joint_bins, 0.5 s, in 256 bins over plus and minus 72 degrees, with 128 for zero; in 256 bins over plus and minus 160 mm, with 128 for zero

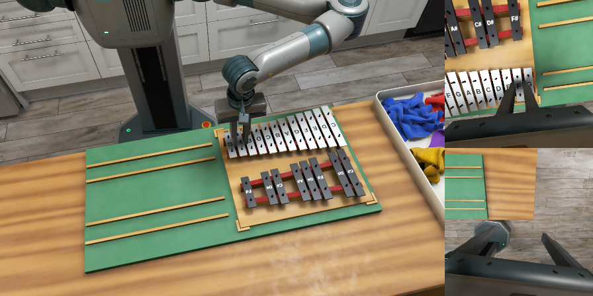R joints -16 135 28 111 132 -80 34, 480 -364 1141, 0 0 -100, 0 -100 0, 128. L joints 89 64 -92 127 88 -88 72, 472 321 872, 1 0 -100, 14 -99 0, 21. Torso joints 631. Base. Camera 1095 259 1727, -57 1 -82, 6 100 -3

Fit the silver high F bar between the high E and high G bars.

128 128 128 128 128 128 128 255 128 128 128 128 128 128 128 89 128 128 128 128
